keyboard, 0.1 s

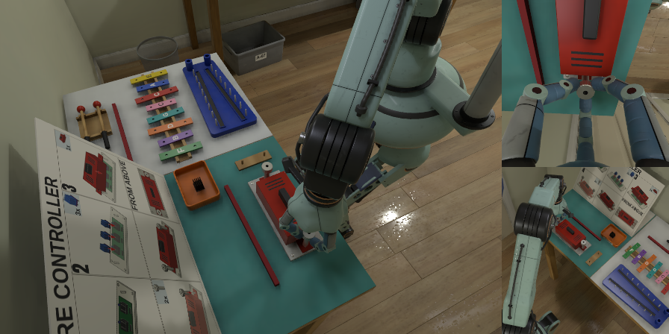R 102 552 249, 0 100 0, 100 0 -2, 19, tips 0 -18 146, 16 9 146, -15 9 146. Camera 1420, -1 81 59, 100 1 0

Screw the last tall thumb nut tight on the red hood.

> r1 e11 x15 middle 0 -1 0
